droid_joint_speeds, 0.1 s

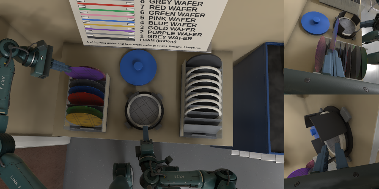R joints 21 16 -84 122 -36 -93 -18, 344 19 903, 86 11 -50, -49 -7 -87, 16. L joints 87 51 -87 52 -45 92 -86, 547 320 1067, -6 -73 -68, -100 0 9, 0. Torso joints 447. Base. Camera 309 29 1957, 17 1 -98, 6 -100 0

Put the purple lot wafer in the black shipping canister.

[0.40, 0.15, 0.54, 0.60, 1.17, -0.12, -0.81, 0.85, -0.36, 0.37, 0.34, 1.07, 0.56, -1.12, 0.56, 1.00, 0.000, 0.000, 0.000, 0.00]
